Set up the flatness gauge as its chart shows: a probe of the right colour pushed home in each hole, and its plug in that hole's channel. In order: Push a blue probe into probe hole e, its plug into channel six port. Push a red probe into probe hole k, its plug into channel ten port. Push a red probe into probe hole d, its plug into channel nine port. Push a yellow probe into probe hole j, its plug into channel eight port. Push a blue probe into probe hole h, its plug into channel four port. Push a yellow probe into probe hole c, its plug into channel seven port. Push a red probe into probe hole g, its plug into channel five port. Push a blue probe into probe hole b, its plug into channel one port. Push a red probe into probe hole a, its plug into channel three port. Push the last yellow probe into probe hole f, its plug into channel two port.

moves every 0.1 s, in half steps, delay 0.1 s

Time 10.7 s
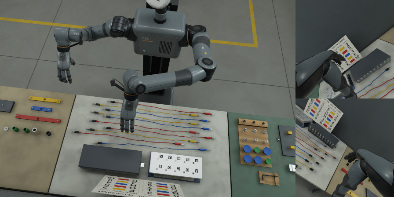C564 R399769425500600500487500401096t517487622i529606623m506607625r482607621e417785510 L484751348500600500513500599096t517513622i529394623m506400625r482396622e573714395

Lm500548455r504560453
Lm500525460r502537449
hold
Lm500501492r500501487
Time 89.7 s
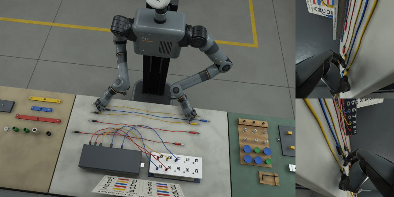C564 R426846409428569505474480405012t518526608i526567609m506543575r487540566e462806518 L588846391571570488497520598012t517474608i526434609m506457575r487460567e631793459

R500502500
Lt501501500
L500502500
Rt500502500i500497500 Lt502498500i500503500
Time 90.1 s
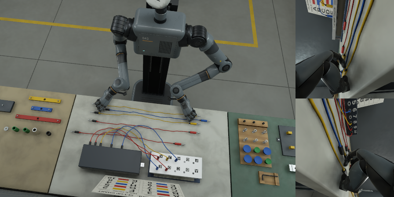C564 R426846409428569505475480405012t517526608i526567609m506543575r487540566e462806518 L588846391571570488497520598012t516473608i526434609m506457575r487460567e631793459

Rt500505500i499495500 Lt501496500i499505499
hold
Ri499495500 L500504500t501496500i500505500
Ri499495500 Li500505500
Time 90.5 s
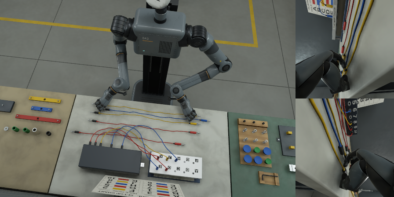C564 R426847409428569505475480405007t517530608i525562609m506543575r487540566e462806518 L588846391571570488497520598008t517471607i525437609m506457575r487460567e631793459

Rt500501500i499495500
Rt500502500i499495500 Lt500498500i499505500
R500502500t500499500i500499500 Lt500498500i500505500
R500506500t501501498i500498498m500500499r500500499 Lt500501500i500501500
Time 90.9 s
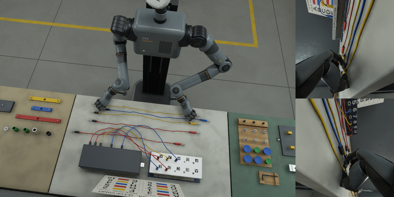C564 R426846409428569505475480405003t517531608i525558609m506543575r487540566e462806518 L588846391571570488497520598003t517468608i525441609m506457575r487460567e631793459

Rt501504497i500496497m500500497r500500497 Lt501498499i500503499r500500499
Rt501506497 Lt501495498i500506497m500500497r500500497
Rt501505498m500500497r500500497 L501506501t501493498i500507497
R501506501t501505499i500495498m500500497r500500497 Lm500500497r500500497
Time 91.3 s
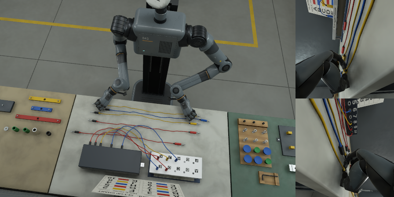C564 R426847409428569505475480405002t517532607i525557608m506544573r487540564e462806518 L588846391571570488497520598002t517468607i525442609m506457574r487460566e631793459

Rm500500497 Lt501495498m500500497r500500497
Rm500500497r500500497 L503504503m500500497
Ri500494498m500500497r500500497 L501504501t501495498m500500497r500500497
Lm500500497r500500497
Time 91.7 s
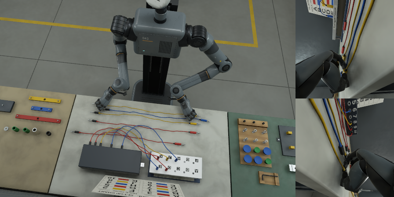C564 R426847409428569504475480405002t517532607i525557608m506544569r487540561e462806518 L588846391571570488497520598001t517467607i525442609m506456570r487459562e631793459

Rm500500497r500501498
Lm500500497r500499497
Rt501505498m500500497r500501498
hold
R500506500t501507498i500493497m500501498r500501499 Lt501494497i499508496m500499498r500499499
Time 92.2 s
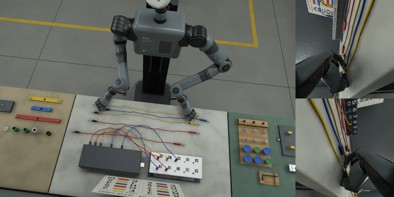C564 R426847409428569504475480405002t517532607i525557608m506544565r487542558e462806518 L588846391571570488497520598001t517467607i525442609m506456566r487459558e631793459

R500496500t501508497i499491496 L500494500t501492497i499509496
R501484499501498501500 L499480496501500501500i499510495r500499499
R503466489501490501500i499492496 L494460479501500510500t502493498i500509496
R506454478500482500500t502504499i500495497 L486446461501498518500t502496499i500506497
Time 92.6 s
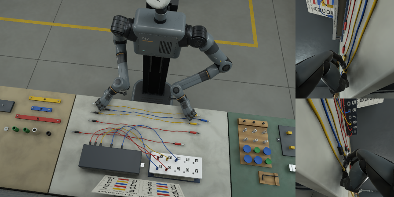C564 R427845409428569504475480405001t516533607i525557609m506545563r486542557e462806518 L587845391570570488497520598001t516466607i525443609m506455564r486458557e631792459

R513456461500470500500t502503499 L477440437502496531500t502497499i500505497
R517464448501458501500 L471440413501496543500r500500501e494496464
R521474440501450501500t501504499 L464444397500496550500t501496498e489498459
R522482436503448500500t501505498i500494497 L462452391499496552500t501495498i499506497e479504457
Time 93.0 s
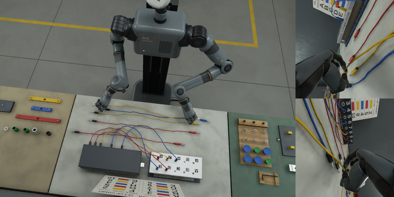C564 R429837403428569493491481402002t517532607i525557609m506545563r486542557e455805518 L584835381557581490492517598002t517467607i525443610m506455564r486457556e631791454

R522486436503446500500t501506498 L462458388499496555500t501494497i499507496e473510457
R522490436503446500500t501507497i499493496 L463462390499496555500t501493498e471510454
R524494434501446499500t502508497i500492495 L462466391499496555500t502492497i500508495r500500499
R524496434501446499500t502509497i499491495 L460468390499496555500t502491497i499509495
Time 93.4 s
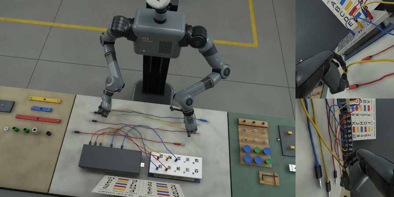C564 R434833386437569465534483407002t516532607i525556609m506545563r486542557e438802512 L573825355518598493482510598001t516467607i525443609m506455564r486457557e625793444

R524498434501444499500 L462468388501496557500
R524498434503444500500 L462470388501496557500
R524500434503444500500i499490494 L462472388499496555500i499509494
R524502432501444499500 L462474388499494555500e450488440
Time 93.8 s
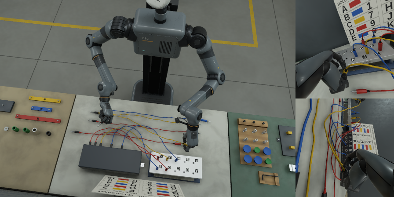C564 R440832371455569444568485428001t516533607i525556609m506545563r486542557e418791499 L562818331477597495477500597001t516466607i525443610m506455564r486457556e615794432

R522506430501446499500 L463480390499494555500e449482439
R520510430504450499500 L464488397498496551500
R514518435504458499500 L469500414498496542500
R504522442503468500500 L477512434499496534500
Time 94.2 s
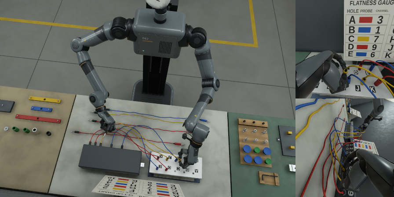C564 R446834356479570432590486459001t516533607i525556609m506545563r486542557e404774475 L553812308441581495476489597001t516466607i525443610m506455564r486457556e604790419

R500524462501480501500 L487518463499496520500
R499516479500490500500 L495518486
R502510493t502508497i499492495 L499512499t502493497i499508495
Rt502505498i500494497 L501506501t502496499i499506497
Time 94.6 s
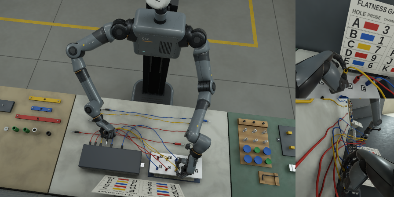C564 R447838347490570430595487473001t516533607i525556609m506545563r486542557e403765460 L549814298429570494477485596001t516466607i525443610m506455564r486457556e597788413

Ri500495498 Lt502497499i500505497
R500500500 Lr500500501
L500502500501500501500
R499498496501502499500m500500501 L500502500503498503500
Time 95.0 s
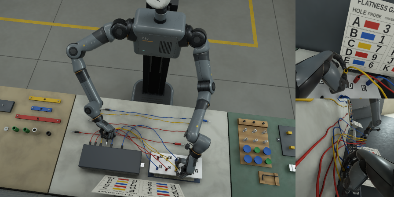C564 R446838346491570430596487474001t516533607i525556610m506545563r486542557e404765459 L549815298429570493476485596002t516467607i525443610m506455564r486457556e597788413

R499496490 L501506499503498503500
R499496487 L501510499504500502500
R499498484 L501512499504500502500
R499500484 L500512500
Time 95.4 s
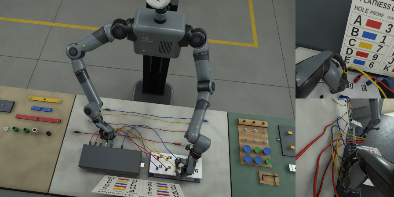C564 R446837345490571430595486473001t517533607i525556610m506545564r486542557e404765457 L549816298428569494476483595002t516467607i525443610m506455564r486457557e596788413

R498498483 L500512500
R499500487500502500500 L501510501
R500500489i499494496 L503508500
R500500492t501506498i499493496
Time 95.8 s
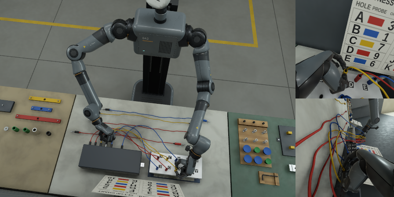C564 R446837342490571430595486472001t517533607i525556610m506545564r486542557e405764455 L549819298428569495476482595002t516467607i525443609m506455564r486457557e596788413

Rt501507498i499492496m500500499 Lt502495498
Rt501509497i499492495 Lt502494498i500506497
Ri499491495 Lt502493497
R500502497t502511496i499490494 Li500507496
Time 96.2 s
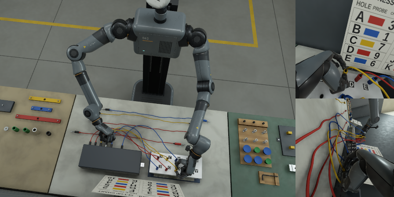C564 R446837341490571430595486472002t516532607i525556610m506545564r486542557e405765454 L549819298428569495476482595002t516467607i525443609m506455564r486457557e596788413

Lr500500499
Lt502493497
R501500499
Li499508495
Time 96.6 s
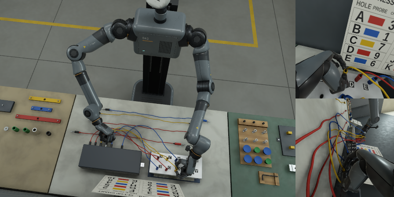C564 R446837341490571430595486472001t516533607i525556610m506545563r486542557e405765454 L549819298428569495476482595001t516467607i525443609m506455564r486457556e596788413

Rt502507497i499493495m500500502r500500501 Lt502492497i499509495
Rt502500499i500502498m500500506r500499505 Lt502491497
Rt501494501i501509499m500497508r500498507
Rt501493502i501511500m500499508r500499506
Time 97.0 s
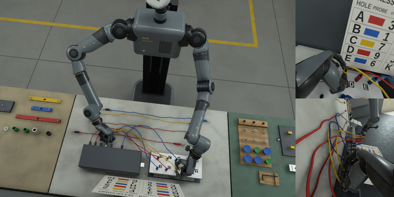C564 R446837341490571430595486472001t516532607i525556609m506544566r487542558e405765455 L549819298428569495476482595001t516467607i525443609m506455564r486457556e596788413

Rt501493502i501511501m500500506r500499505
R501502499t501494500i501510501r500500504
Ri501508501
Rr500500501
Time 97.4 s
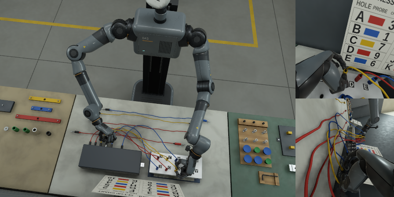C564 R446837341490571430595486472012t517526608i526566608m506544574r487540565e405765454 L549819298428569495476482595001t516467607i525443609m506455564r486457556e596788413

hold
Rt500498500
R501498499
R501492499i500502502
R500478503
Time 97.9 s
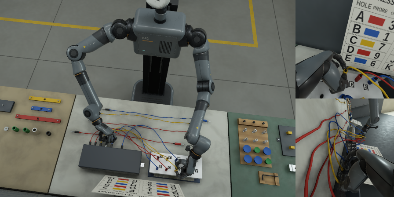C564 R446837341490571430595486472015t517525607i526569608m506544575r487540567e405764454 L549819298428569495476482595001t516467607i525443609m506455564r486457556e596788413

R500466506t500501500i500500501
R500464508t500502500i500497499
R501470510
R501482507i500497499
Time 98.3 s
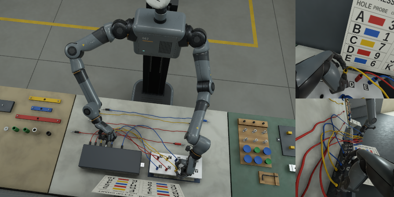C564 R446831342490571430595486472016t517524607i526570610m506544575r487540567e403760456 L549819298428569495476482595001t516467607i525443609m506455564r486457556e596788413

hold
hold
hold
Rt500500501i500501502
Rt499496506i500507508
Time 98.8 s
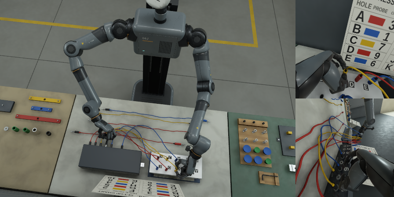C564 R446829343490571430595486472013t517526607i526567609m506544575r487540567e402759457 L549819298428569495476482595001t516467607i525443609m506455564r486457556e596788413

Rt499483514i501520515
Rt500472515i503532513
Rt501469509i503529506
Rt501478502i502516501
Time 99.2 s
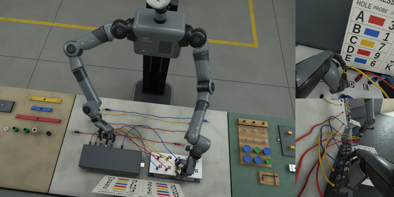C564 R446829343490571430595486472047t517505623i528594625m506544575r487540567e402759457 L549819298428569495476482595001t516467607i525443609m506455564r486457556e596788413

Ri501507499
Rt500495498
hold
hold
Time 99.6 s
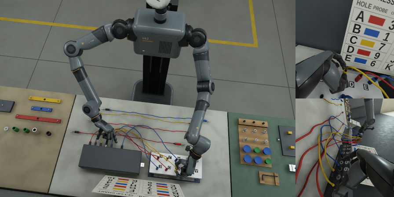C564 R446829343490571430595486472069t517489622i529605624m506544575r487540567e402759457 L549819298428569495476482595001t516467607i525443609m506455564r486457556e596788413

hold
Rt500499500
hold
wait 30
Rt500510502i500497501 L499506499t504489495i499511493r500500501
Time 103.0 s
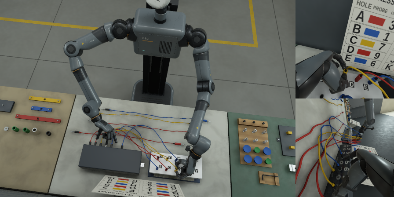C564 R446829343490571430595486472071t517487622i529605624m506544575r487540567e402759457 L549819298428569495476482595001t516467607i525443609m506455564r486457556e596788413

Rt500515502i499492501 L499510499t505482491i499517488m500500501
Rt500517501i499488501 L499512499t505479488i498520485
Rt500513500i499489500 L499512499t505478488i498521485m500499500
Rt500512500i499489500 L499510499m500500499
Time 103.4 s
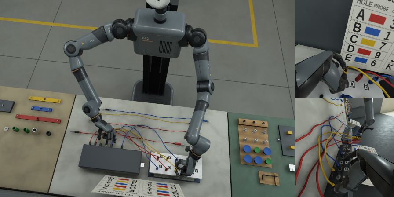C564 R446829343490571430595486472050t517503624i528595625m506544575r487540567e402759457 L549821298428569495476482595001t516466607i525443609m506455564r486457557e596788413

Rt500513500i499488500 L500508500r500500499
Rt500516500i499488500 L500512500
Rt500513500i499489500
Ri499488500 L499512499
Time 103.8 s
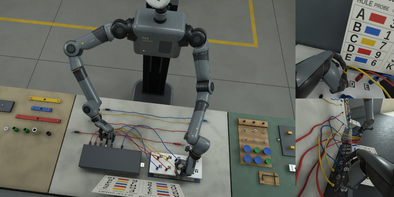C564 R446829343490571430595486472027t517518624i527581625m506544575r487540567e402759457 L549821298428569494476482595001t516466607i525443610m506455563r486457556e595788413

Rt500506500i499488500
Rt500498500i500496500
Rt501513497i499485496m500500498r500500498
Rt500502500i500496500m500500501r500499500
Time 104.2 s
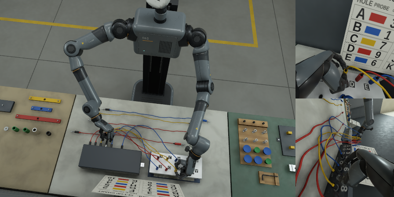C564 R446829343490571430595486472016t517524624i526570625m506544575r487540566e402759457 L549821298428569494476482595001t516466607i525443610m506455563r486457556e595788413

Rt500507498i499491498m500500499r500500499
Rt501516495i499484494m500500498r500500498
Rt499500500i500499500m500500501r500500501
R499502496t501506499i500495499m500500499r500500499
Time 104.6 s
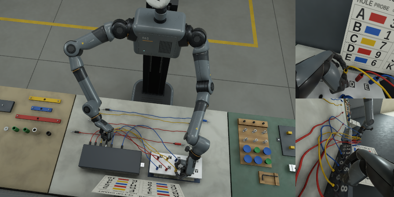C564 R446829343490571430595486472001t517533621i525558622m506544573r487540565e402759457 L549821298428569494476482595001t516466607i525443610m506455563r486457556e595788413

Rt499489503i501513504m500500502r500500502
hold
Rt499492502
Ri500503501
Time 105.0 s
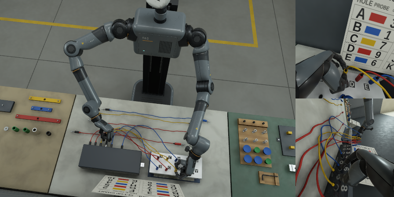C564 R446829343490571430595486472006t517531623i525563624m506544574r487540566e402759457 L549821298428569494476482595001t516466607i525443610m506455563r486457556e595788413

hold
L500512500
L500516500
L500518500
L499522499
L499524499
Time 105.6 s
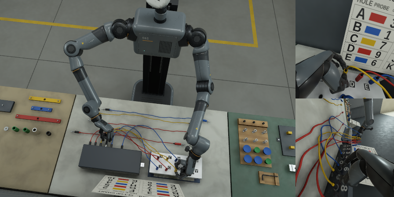C564 R446829343490571430595486472011t516527623i525566625m506544575r487540567e402759457 L549821298428569494476483595001t516466607i525443610m506455563r486457556e595788413

L500526500
L500530500
L499528499
L500528500
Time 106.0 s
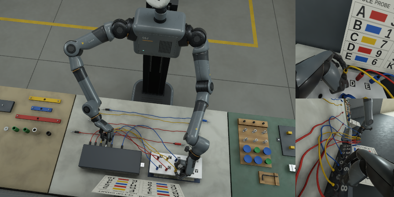C564 R446829343490571430595486472011t516527623i525566625m506544575r487540567e402759457 L549823298428569494476483595001t516467607i525443610m506455563r486457556e595788413

hold
R500506494500500500500 L500530497
R500512494499500499500
R500518497497500500500
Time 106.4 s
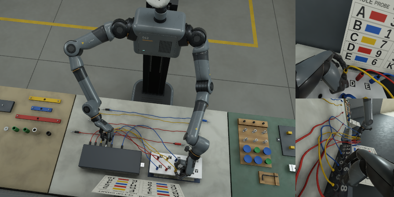C564 R446828344490570430595486472011t516527623i525566625m506544575r487540567e402759457 L549823298427569494476483596001t516467607i525443609m506455563r486457556e594788413

R499524499497502500500
R499526496
R500528494
R500522494499500501500
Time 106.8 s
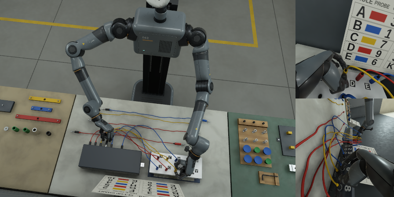C564 R446832344490569428595485472011t516527623i525566625m506544575r487540567e403764459 L549823298427569494476483596001t516467607i525443609m506455563r486457556e594788413

R500518494
hold
hold
hold
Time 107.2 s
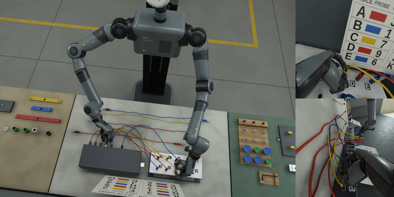C564 R446835344489568428595485472011t516527623i525566625m506544575r487540567e404767459 L549823298427569494476483596001t516467607i525443609m506455563r486457556e594788413

hold
hold
R500506492
R502508490
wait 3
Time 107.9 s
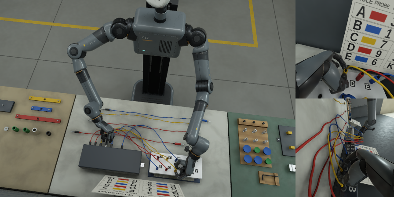C564 R446836344489568428595485472011t516527623i525566625m506544575r487540567e405767459 L549823298427569494476483596001t516467607i525443609m506455563r486457556e594788413

R499506493t500506500i499495500 L500526500t504479490i498519486
R500506492 L500522500t504482492i499517489
Ri499495500 L501520499t503485493i499515490
Rt500504500i499495500 L500514500t503486494i499514491
Rt500504500i499495500 L500510500t503487495i499512492
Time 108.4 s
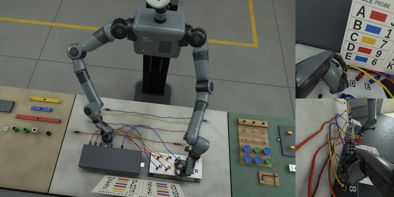C564 R446836343489568428595485472003t516533624i525561625m506544575r487540567e405767458 L549823298428569494476483595001t516467607i525443609m506455563r486457556e594788413

Rt501500500i500499500 L500506500t503488495i499512493
Rt501506498i500494497m500500499r500500499 L500504500t503489496
Rt501512496i499489495m500500497r500500497 L499502499i499511494
Rt502516495i499485494 L499500499
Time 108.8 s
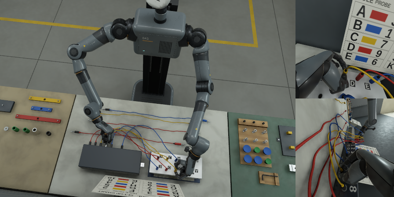C564 R446836343489569428595485472001t517533623i525559625m506544574r487540566e405767459 L549823298428569495476482595001t516467607i525443609m506455563r486457556e595788413

Rm500500497r500500497 Lt503490496i499510494
Rm500500497r500500497
Rm500500497r500500497 Lt502491496i499509494
Rm500500497r500500497 Lt502492497i499508495
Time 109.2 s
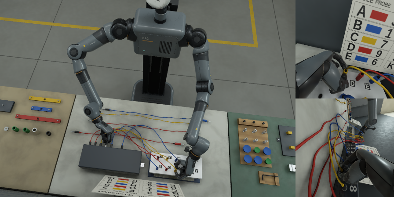C564 R446836343489569428595485472000t516534623i524558624m506544570r487540562e405767459 L549823298428569495476482595001t516467607i525443610m506455563r486457556e595788413

Lt502495499i500505497
R500500500t503515495m500500497r500501497
R500498503
Lt502494498i499506497
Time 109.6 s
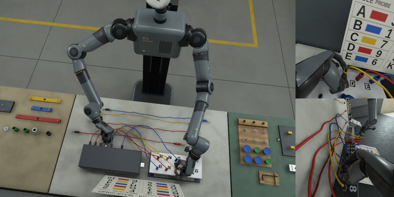C564 R446836343489569428595485472000t516534623i524558624m506544567r487541559e405767459 L549822298428569495476482595001t516467607i525443610m506455563r486457556e595788413

R501500501m500500497r500501498 L500502500t502493497i499507496
Lt502492497
Li499508495
R500500500t504519493i499482492m500501499r500501500 Lt502494498i499506497
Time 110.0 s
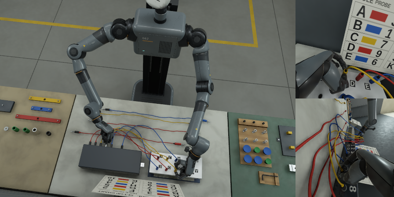C564 R446836343489569428595485472000t516535623i524558624m506544564r487542557e404767459 L549822298428569495476482595001t516467607i525443610m506455563r486457556e595788413

R499498496t506529487i498473485m500501500 Lt502495498i499505497
R496496493t506531486i498471484
R498496489i497470484
R499498487t507531486 Lr500500501
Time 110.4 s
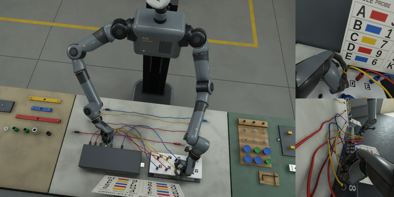C564 R445836343489569428595485472000t514536623i524557624m506545564r486543557e404767458 L549822298428569495476482595001t516467607i525443610m506455563r486457556e595788413

R501500486 Lm500500501
R501500486
R500500489
hold
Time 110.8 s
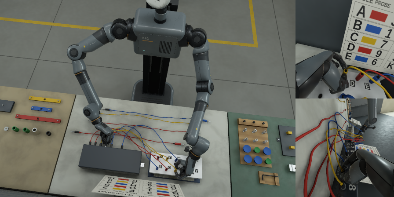C564 R445836341489569428595485472000t514535623i524557624m506545564r486543557e405766457 L549822298428569495476482595001t516467607i525443609m506455564r486457557e595788413

R500500492
hold
Rt509531485
R500500492
hold
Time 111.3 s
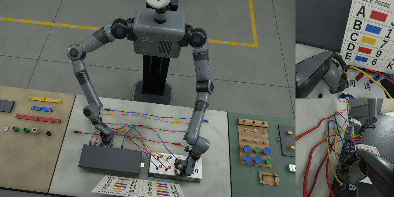C564 R445836341489569428595485471000t514536623i524557624m506545564r486543557e405766456 L549822298428569495476482595001t516467607i525443610m506455564r486457557e595788413

hold
R499500490
R499500487
R499500484
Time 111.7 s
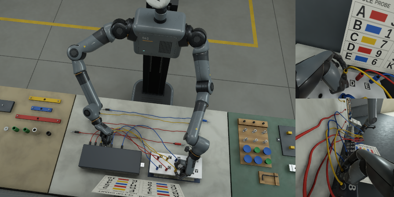C564 R445836341489569428595485472000t515536623i524557624m506545564r486543557e405766456 L549822298428569495476482595001t516467607i525443610m506455564r486457557e595788413

R499500482500500500500
R499500479
R497502476 Lt502494498i499507496
R497502476t506530486i498470483 Lt502493497i499508495m500500499
